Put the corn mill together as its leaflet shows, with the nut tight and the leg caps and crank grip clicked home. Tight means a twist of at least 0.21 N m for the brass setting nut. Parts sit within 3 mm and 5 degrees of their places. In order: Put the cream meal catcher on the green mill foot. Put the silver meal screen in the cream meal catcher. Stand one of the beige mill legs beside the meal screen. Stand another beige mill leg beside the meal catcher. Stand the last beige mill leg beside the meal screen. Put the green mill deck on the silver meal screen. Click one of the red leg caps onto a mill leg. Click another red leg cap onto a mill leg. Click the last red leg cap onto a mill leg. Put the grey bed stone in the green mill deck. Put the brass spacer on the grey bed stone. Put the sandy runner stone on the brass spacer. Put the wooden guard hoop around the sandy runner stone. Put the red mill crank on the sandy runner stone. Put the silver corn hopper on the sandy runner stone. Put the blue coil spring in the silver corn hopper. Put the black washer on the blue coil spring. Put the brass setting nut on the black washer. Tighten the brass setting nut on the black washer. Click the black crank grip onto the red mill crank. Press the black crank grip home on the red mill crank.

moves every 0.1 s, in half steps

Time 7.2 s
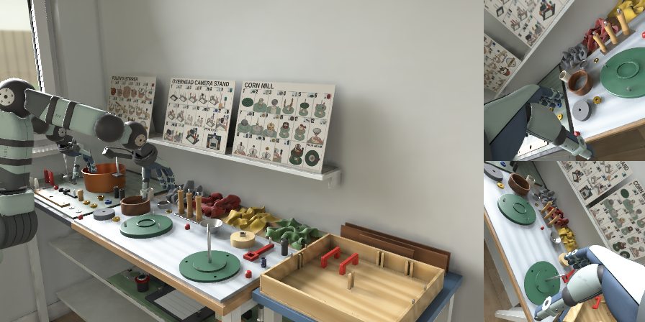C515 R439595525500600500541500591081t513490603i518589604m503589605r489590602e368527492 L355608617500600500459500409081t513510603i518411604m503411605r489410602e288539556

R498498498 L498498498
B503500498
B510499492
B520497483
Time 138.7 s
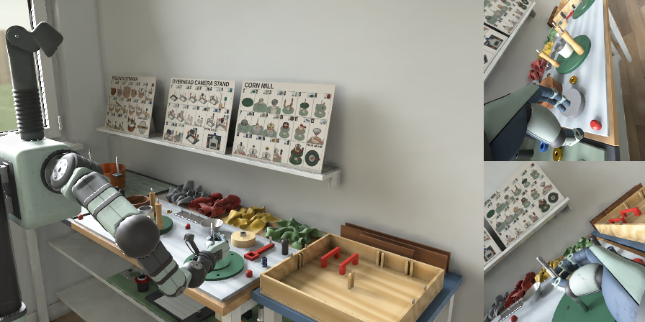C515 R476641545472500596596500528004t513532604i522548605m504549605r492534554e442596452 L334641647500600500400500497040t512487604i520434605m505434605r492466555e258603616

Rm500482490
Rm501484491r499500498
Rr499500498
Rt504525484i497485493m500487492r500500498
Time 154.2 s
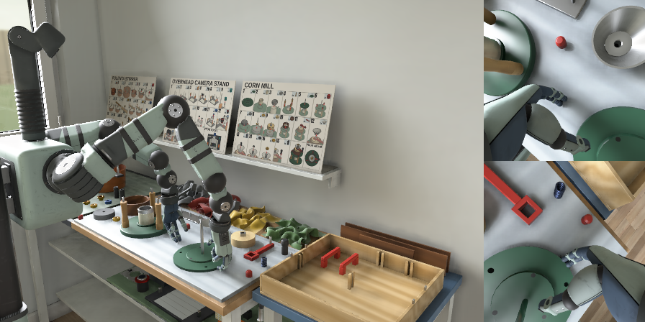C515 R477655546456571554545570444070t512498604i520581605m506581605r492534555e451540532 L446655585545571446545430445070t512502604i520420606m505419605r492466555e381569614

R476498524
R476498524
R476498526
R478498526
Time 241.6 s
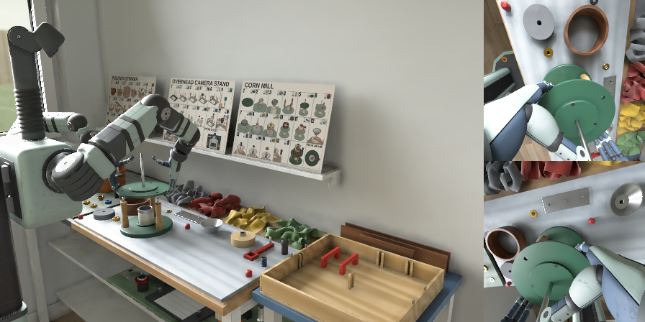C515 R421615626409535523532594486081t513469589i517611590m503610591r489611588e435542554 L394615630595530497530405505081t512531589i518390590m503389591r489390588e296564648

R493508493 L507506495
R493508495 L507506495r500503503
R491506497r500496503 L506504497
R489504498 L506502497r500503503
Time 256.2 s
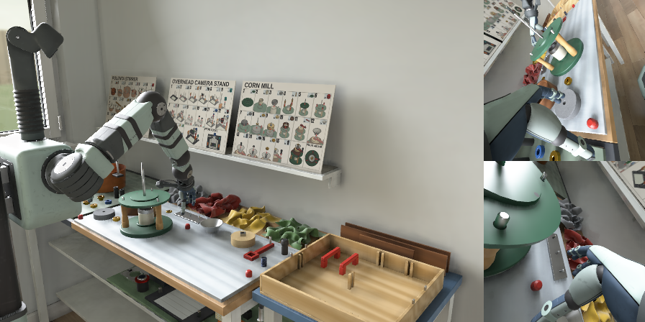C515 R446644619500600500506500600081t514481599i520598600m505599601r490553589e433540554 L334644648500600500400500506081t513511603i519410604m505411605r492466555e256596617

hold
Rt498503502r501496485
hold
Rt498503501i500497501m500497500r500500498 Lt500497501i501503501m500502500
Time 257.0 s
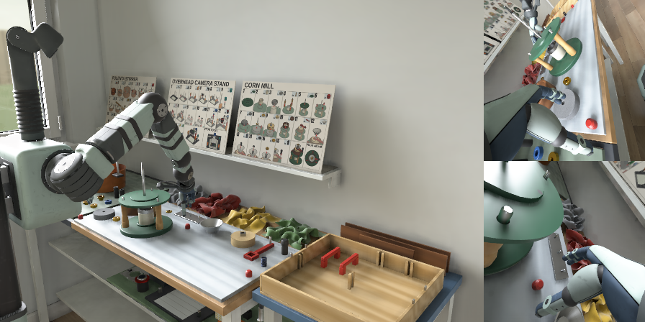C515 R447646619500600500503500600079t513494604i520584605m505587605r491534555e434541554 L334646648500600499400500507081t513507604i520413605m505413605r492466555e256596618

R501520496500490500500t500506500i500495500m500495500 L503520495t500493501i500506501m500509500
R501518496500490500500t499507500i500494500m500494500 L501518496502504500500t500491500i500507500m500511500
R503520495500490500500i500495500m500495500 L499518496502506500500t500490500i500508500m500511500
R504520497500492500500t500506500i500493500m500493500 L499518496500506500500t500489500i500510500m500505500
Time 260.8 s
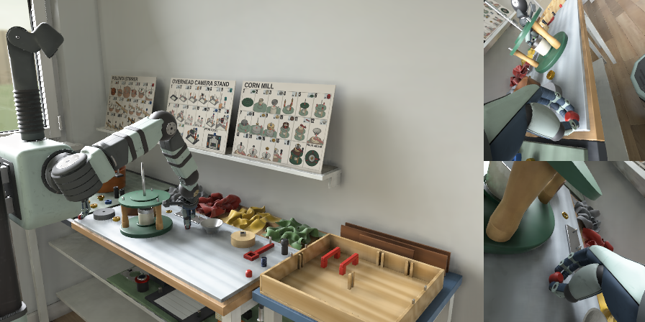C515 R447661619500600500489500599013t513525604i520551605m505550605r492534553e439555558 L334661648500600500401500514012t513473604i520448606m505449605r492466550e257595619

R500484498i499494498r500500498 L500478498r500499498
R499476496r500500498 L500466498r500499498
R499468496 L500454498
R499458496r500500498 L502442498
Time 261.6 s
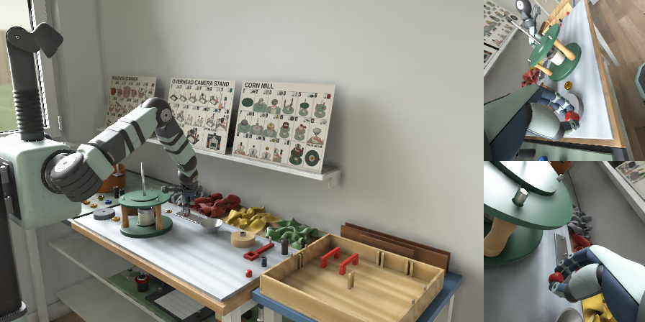C515 R447647619500600500489500599012t513525604i520550605m505549605r492535548e436544554 L338642648500600500401500514012t513474604i520449606m505449605r491464547e258592623

R500448498 L559464502
R500450498r500501499 L565468503
R500450500 L567468503
R500450498 L565470503
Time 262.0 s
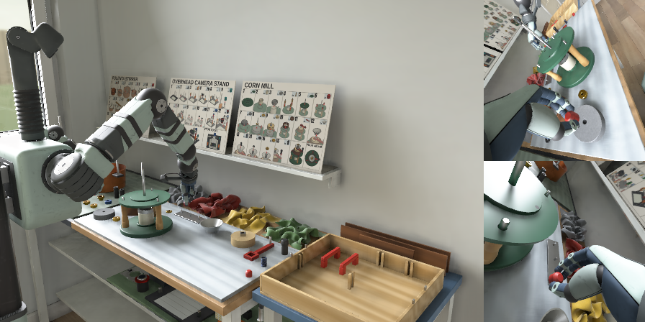C515 R447636619500600500489500599012t513525604i520550605m505549605r492536547e433537551 L351635649500600500401500515012t513474604i520449606m505449605r491464547e266581633

R501450496 L563470504
R501450496 L565470503
R499450494 L565468503
R491452493 L565468503502502500500
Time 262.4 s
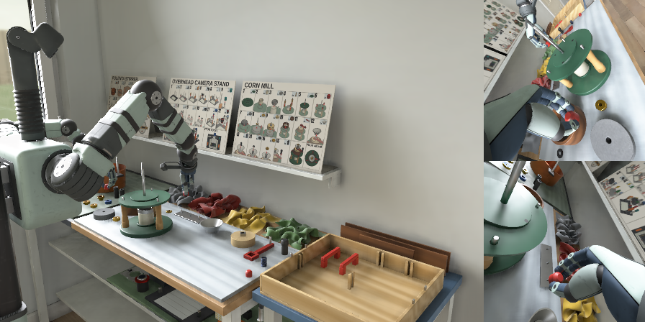C515 R447626619500600500489500599012t513525604i520550605m505549605r492536547e431531547 L365629651500600500401500515012t513474604i520449606m505449605r491464547e276570640

R482458491 L565468503
R472468488 L563470502
R461476486500502500500 L563470502
R455486483500504500500 L565472500
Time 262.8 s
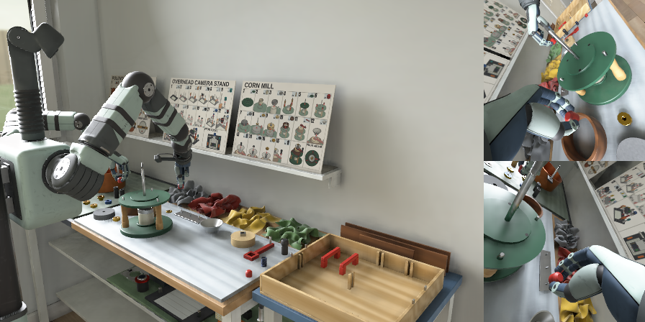C515 R442619617500600500489500599012t513525604i520550605m505549605r492536547e426525544 L379623652500600500401499515012t513474604i520449606m505449605r491464547e289560645

R452494481500504500500 L566474497
R452498481500504500500 L567480489
R452500481500504500500 L566488481
R452500481500504500500 L565494473
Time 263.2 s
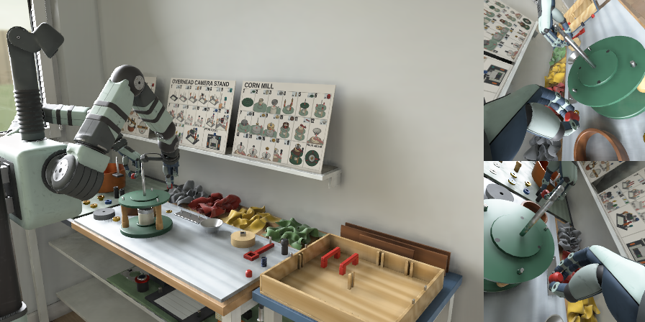C515 R432619614500600500493500600012t513525604i520550605m505549605r492536547e419520543 L392619650500600500401500516012t513474604i520449606m505449605r491464547e302554647

R452500481 L564496467
R457508483502504500500 L563500463
R463516486 L559502466t502489497i498507497
R478524491 L546514474
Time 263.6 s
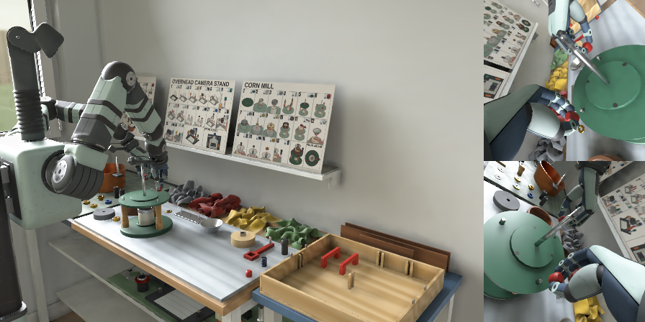C515 R423620611500600500495500600012t513525604i520550605m505549605r492536547e414518543 L405619644500600500401500515012t513474604i520449606m505449605r491464547e315551648

R491528495 L529526481
R500526498 L513530490
R500518498 L503524495
L499514496
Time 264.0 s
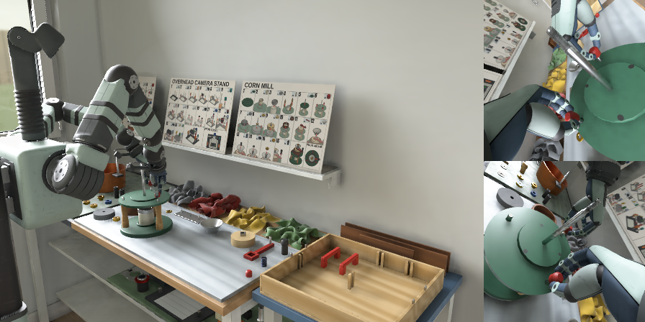C515 R422626611500600500495500600012t513525604i520550605m505549605r492536547e415521546 L410625642500600500401500515012t514474604i520449605m505450605r491464547e320553648

R497502496
hold
L500498498
hold
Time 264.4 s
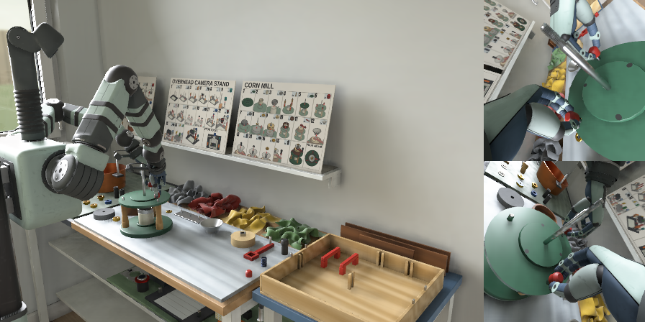C515 R422626611500600500495500600012t513525604i520550605m505549605r492536547e415521546 L410625642500600500401500515012t514474604i520449605m505450605r491464547e320553648

hold
hold
hold
R501498496
R504500497 L502500500
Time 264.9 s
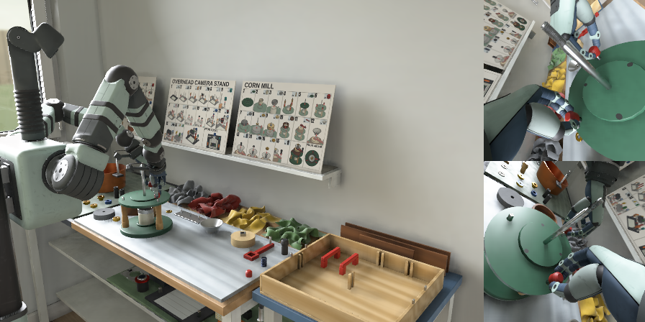C515 R422626611500600500495500600012t513525604i520550605m505549605r492536547e415521546 L409626642500600500401500515012t514474604i520449605m505450605r491464547e320553648

R504502497 L504502501
R502504498 L502504500
R500504498 L499504496
R500504498 L499504496
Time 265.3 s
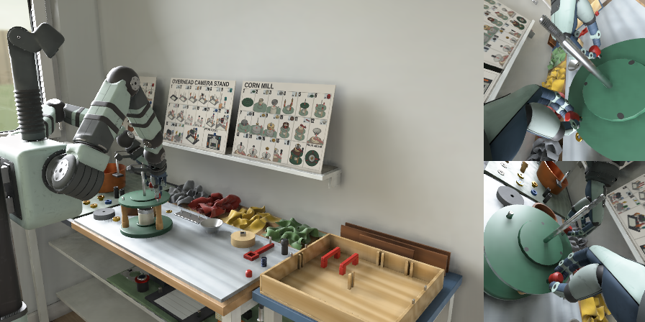C515 R422627611500600500495500600012t513525604i520550605m505549605r492536547e415522547 L410627643500600500401500515012t514474604i520449605m505450605r491464547e320554648

Ri499494498m500496499 L499504496
R499502496 L500504498t500489497m500504499
R499504496 L499504496
R499504496 L500502498
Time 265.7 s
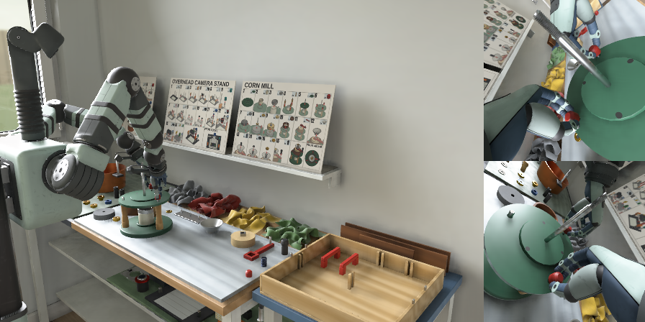C515 R422628611500600500495500600012t513525604i520550605m505550606r492536547e416522547 L410628643500600500401500515012t513474604i520449605m505450605r491464547e321554649

R500504498 L500502498
R499504496 L498504498
R499504496 L499504496
R499504496 L499504496
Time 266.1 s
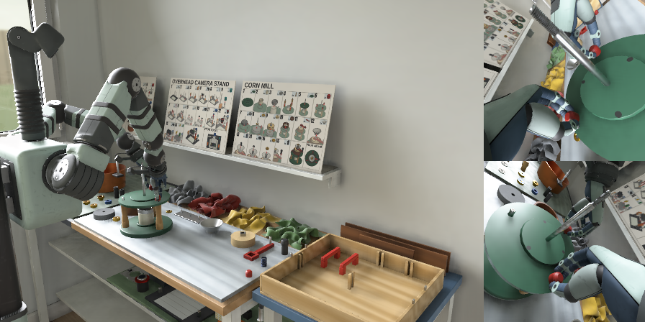C515 R422629611500600500495500600012t513525604i520550605m505550606r492536547e416523548 L410629643500600500401500515012t513474604i520449605m505449605r491464547e321555649

R499504496
R499504496 L500504498
R500504498 L500504498
L499504496
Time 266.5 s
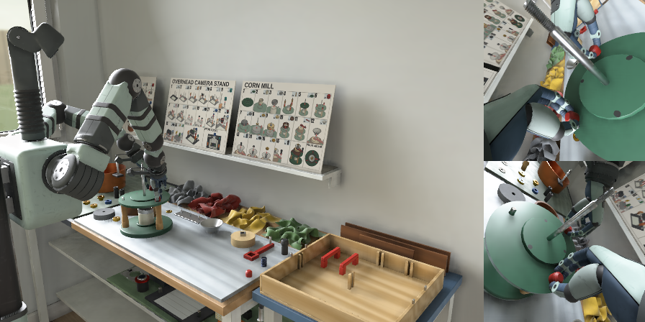C515 R422630611500600500495500600012t513525604i520550605m505549606r492536547e416523548 L410630643500600500401500515012t513474604i520449605m505449605r491464547e321555649

R502502498 L499504496
R501504496t501512497m500495498 L499504496
Rt501513496i499493498m499494497 L500504498
R501504496t501515495i498492497 L500504498t501487496i499507498m499505497
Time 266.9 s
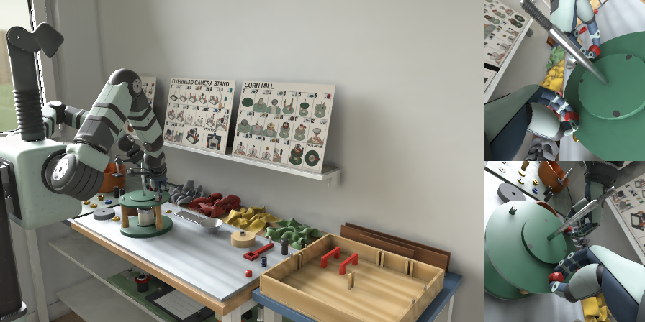C515 R422630611500600501495499600012t513525604i520550605m505549605r492536547e417524549 L410630643500600500401500515012t513474604i520449605m505449605r491464547e321556649

Rt501516495m499493497 Lt501485495i499508498m499506497
Ri498491497 Lt501484495
hold
Li499508497
R501500496 L500500498
R501498496 L500498498
R499496496 L500496498
R499494496
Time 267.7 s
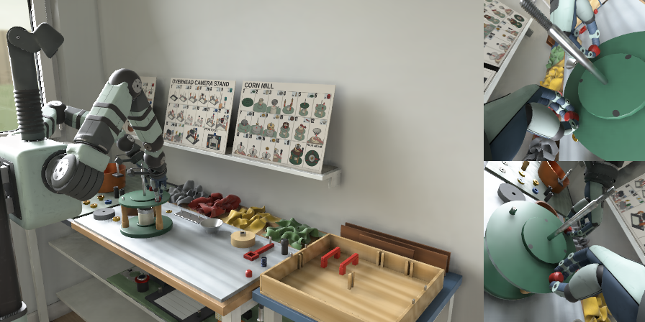C515 R422630611500600500495500600011t512526604i520550605m504549605r492536547e416523548 L410630643500600500401500515011t513473604i521449605m504449605r491464547e321555649

Rt501510497i499493498m501496498
Rt501511497m500495498
Rt501512496i499492497m500494497 L499496496
Rt501514496i498491497m500493497
Rt501515495
hold
Ri499491496
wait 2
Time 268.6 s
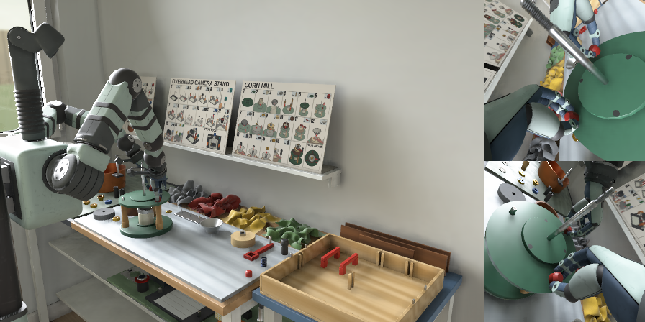C515 R422630611500600500495500600012t512526604i520550605m505549606r492536547e416523548 L410630643500600500401500515011t513473604i521449605m504449605r491464547e321555649

R499498496t501508498i499495499m500496498 Lt501492498i499504499m500503499
R499500496t501500500i499500500m500501500 L502498498t500499500i500500501m500501500
Rt500499500i499501500 Lt500501500i500499500m500499500
Rm500501500
Rt500499500i500501500m500501500 Lt500500499i500499499m500499499
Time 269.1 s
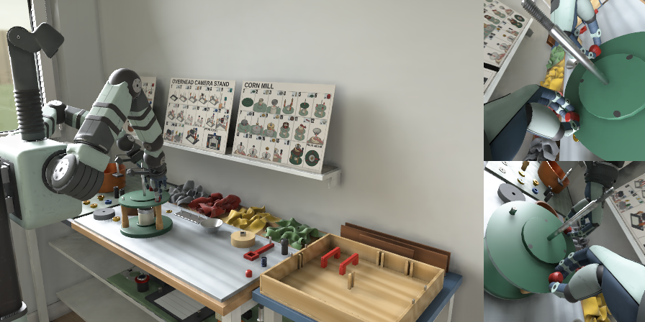C515 R422630611500600500495500600015t513524604i520552605m506551606r492536547e416523548 L410630643500600500401500515015t513475605i521448605m504448605r491464547e321555649

Ri500501500m500501500 L499498496t500500499i500499500m500498500
R500488498t500495500i500505500m500505500 L499488496t500504500i500494500m500495500
R500474498t500492500i500509500m500511499r500499504 L499476496t500509500i499491500m500491500r500501504
R501454496r500498505 L499462496t500509500
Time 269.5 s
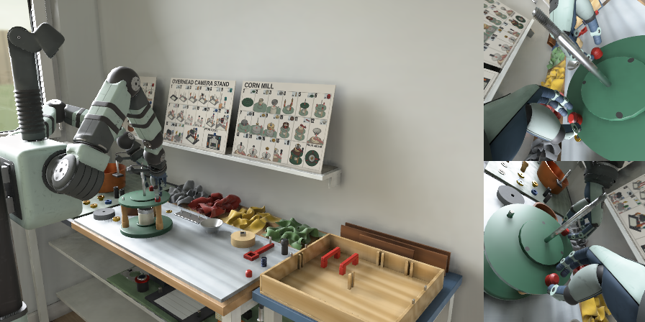C515 R422627611500600500495500600027t512518604i520558605m506558605r492535549e415522547 L410627643500600500401500515026t513481604i521441605m504442605r492465549e321554649

R506446487t500496500m500506500r500498506 L494454499500498500500t500501500i499500500m501499500r500501505
R525454466t500499500r500499505 L477458508496490499500t499500500i500499500m501499500r500501505
R547470442t500501500 L459468521492482499500t500501500i500498500m501498500
R560486431t500501500 L442484530488476500500t500504500i500495500m500495500e436516504
